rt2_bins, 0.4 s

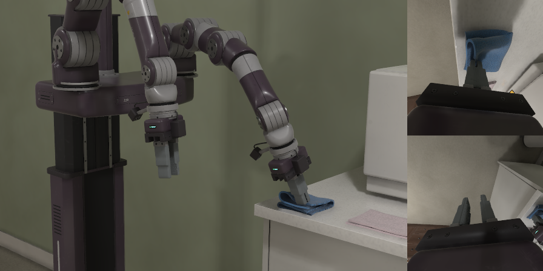R 469 -249 1045, 13 0 -99, -26 97 -3, 26. L 622 62 946, 21 31 -93, 8 94 33, 2. Camera 1507 -1272 1434, -66 72 -21, 74 68 1

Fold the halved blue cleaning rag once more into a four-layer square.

0 128 128 128 128 128 128 183 128 129 134 128 128 128 252
